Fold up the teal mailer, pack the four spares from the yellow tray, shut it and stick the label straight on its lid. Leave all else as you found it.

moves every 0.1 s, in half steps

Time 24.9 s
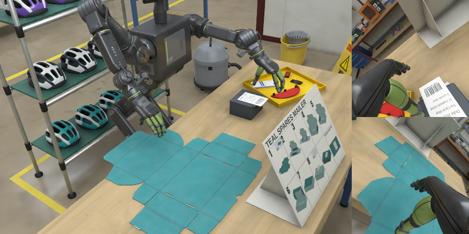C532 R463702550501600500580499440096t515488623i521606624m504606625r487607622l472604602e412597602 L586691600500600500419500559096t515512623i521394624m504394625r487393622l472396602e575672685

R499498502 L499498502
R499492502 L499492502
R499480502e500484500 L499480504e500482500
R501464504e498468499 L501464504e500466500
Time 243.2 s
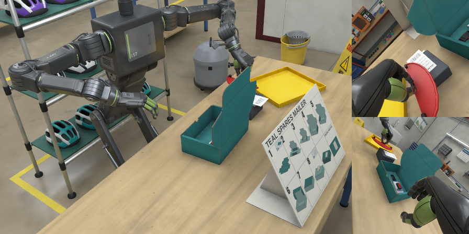C532 R461677532534594507592465518042t515518624i520575625m504575625r487576622l473578609e353636547 L562692621500600500434500575000t515459624i515438625m507455563r490458556l478458551e553641718

L462494440498536499500
L459496441500536500500
L460496439500536500500
L464496440498536499500
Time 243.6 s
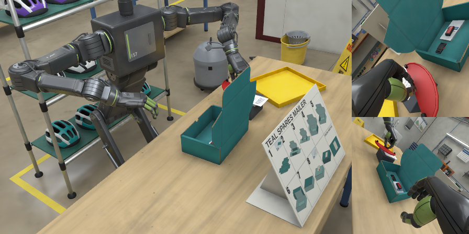C532 R461677532534594507592465518042t515518624i520575625m504575625r487576622l473578609e353636547 L553691607500600500457500590000t515459624i515438625m507455563r490458556l478458551e556642706

L466496441498538499500e510498446
L466498441499536502500e510494442
L466498441499536502500
L465498443498536499500
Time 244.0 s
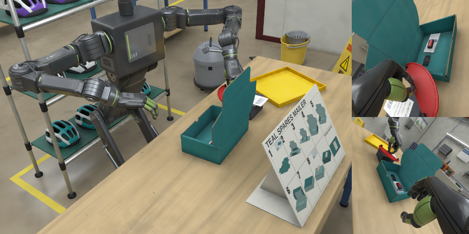C532 R461677532534594507592465518042t515518624i520575625m504575625r487576622l473578609e353637547 L546691593500600500484500599000t515459624i515438625m507455563r490458556l478458551e558642694

L464496445498536499500
L462502444500536500500t501485495i503516495r500499500
L463502442498536499500
L466500441498536499500
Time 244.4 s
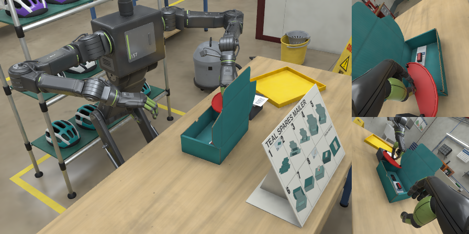C532 R461677532534594507592465518042t515518624i520575625m504575625r487576622l473578609e353637547 L539692582500600500509500600000t515459624i516438625m507455563r490457556l478458551e558643680

L468500440500536500500
L468500440500536500500
L468498442497536501500e481506428
L465502443497534501500e477506428
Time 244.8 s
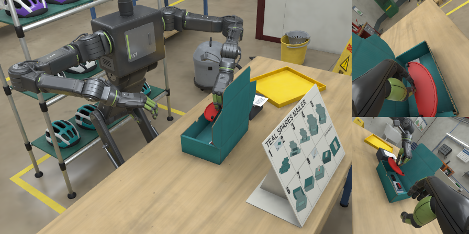C532 R461677532534594507592465518042t515518624i520575625m504575625r487576622l473578609e353637547 L531692568499600500536500593000t514459624i516438625m507455563r490457556l478458551e555645664

L465512443498532499500
L468540446498522499500
L474566453500512500500
L482580474500506500500
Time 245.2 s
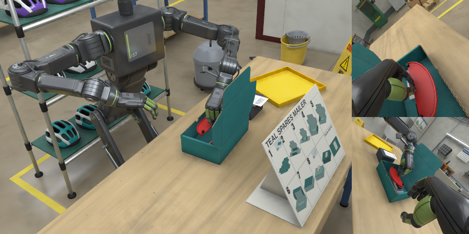C532 R461677532534594508592465517042t515518624i520575625m504575625r487576622l473578609e353636547 L524701555499600500552500586000t514459624i516438625m507455563r490457556l478458551e548651649

L485582495498502499500
L489566507
L492544510e496518501
L495530507t504485494
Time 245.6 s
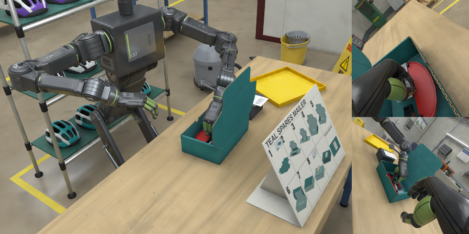C532 R461677532534594507592465518042t515518624i520575625m504575625r487576622l473578609e353636547 L522717554499600500552501585000t514459624i516438625m507455563r490457556l478458551e546658648

L500524506
L501514504
hold
hold
hold
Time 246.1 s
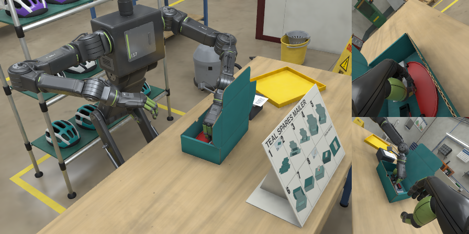C532 R461677532534594507592465518042t515518624i520575625m504575625r487576622l473578609e353636547 L522720555499600500552501585000t515459624i516438625m507455563r490457556l478458551e546660648

hold
hold
L502498505
hold
hold
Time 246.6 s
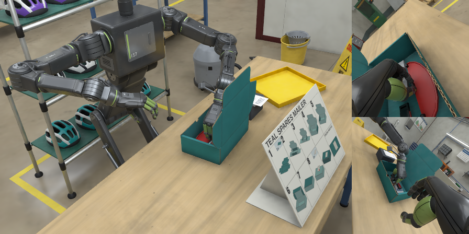C532 R461677532534594508592465518042t515518624i520575625m504575625r487576622l473578609e353636547 L522720555499600500552501585000t515459624i516438625m507455563r490457556l478458551e546660649

hold
Lt501492497i501508497
L502496501t499500500i500501500
Lt500502500i500498500
Lt500504500i500496500
Lt501515500i500490500m500501503r500501502l500501501
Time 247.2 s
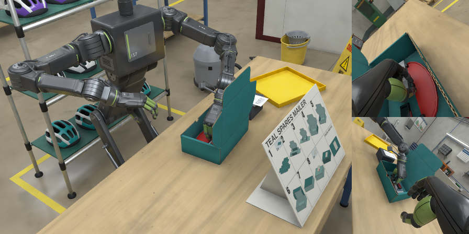C532 R461677532534594508592465518042t515518624i520575625m504575625r487576622l473578609e353636547 L522719555499600500552501585002t515462624i516436625m507455563r490457556l478458551e546660649

Lt500515500i499490500m500501506r500500504l501503503
Lt500511500i499495500r500501503l500501504
Li499502500m499500506r500502506l500501503
L499484504m499500505r500502505l500501506
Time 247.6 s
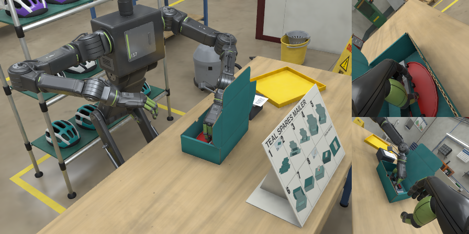C532 R461677532534594508592465518042t515518624i520575625m504575625r487576622l473578609e353636547 L522719555499600500552501585018t515475624i515428625m507456569r490458560l478460554e546660649

L499456504m500500505r500500504
L500426506m500500502r500500502
L500404511m500500502r500500502
L505402517498494499500e520446516
